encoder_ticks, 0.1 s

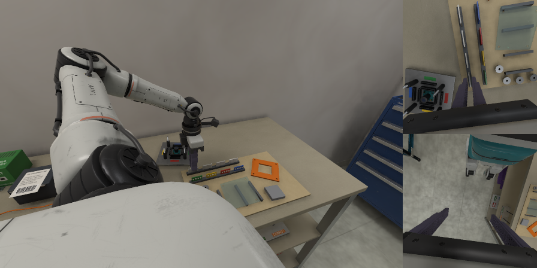R joints 125 30 -89 100 -56 102 -106, 371 -104 1206, 0 0 -100, 0 100 0, 128. L joints 44 112 -72 106 -81 61 -8, 248 582 903, 0 0 -100, -3 -100 0, 13. Torso joints 404. Base. Head 70 33. Camera 101 84 1393, 29 79 -54, 94 -34 0
3475,2392,1036,3191,1412,3209,846,128,2545,3323,1227,3254,1131,2739,1961,13,404,0,0,2048,2844,2422

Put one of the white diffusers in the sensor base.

3475,2392,1036,3191,1412,3209,846,128,2536,3309,1213,3245,1123,2718,1964,13,404,0,0,2048,2843,2423
